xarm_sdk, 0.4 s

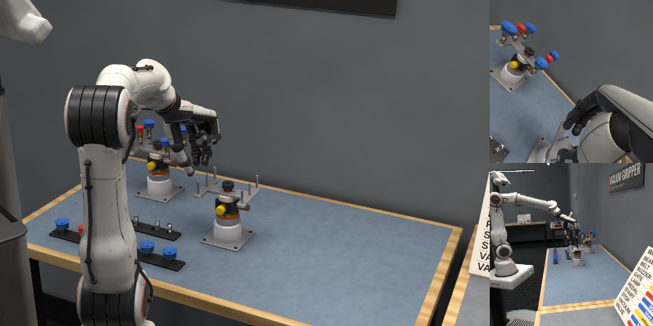R 488 323 211, 14 -17 -97, 90 43 5, 35, tips 21 38 177, 34 94 178, 9 94 178, -14 57 93, -30 56 85. Camera -455 -955 917, 60 69 -41, 76 -65 1
arm.set_servo_cartesian([487.6, 323.3, 211.0, 176.8, 12.6, 114.9])
arm.set_gripper_position(215)
arm.move_thumb(21.1, 38.5, 176.9)
arm.move_index(33.6, 94.2, 177.9)
arm.move_middle(8.6, 94.3, 177.6)
arm.move_ring(-14.0, 57.3, 93.4)
arm.move_little(-30.4, 55.8, 84.6)

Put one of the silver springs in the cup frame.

arm.set_servo_cartesian([454.0, 357.5, 206.4, 178.1, 19.4, 129.3])
arm.set_gripper_position(214)
arm.move_thumb(20.7, 38.3, 176.9)
arm.move_index(33.6, 94.3, 177.9)
arm.move_middle(8.6, 94.7, 178.2)
arm.move_ring(-14.0, 57.5, 93.4)
arm.move_little(-30.2, 55.8, 84.7)
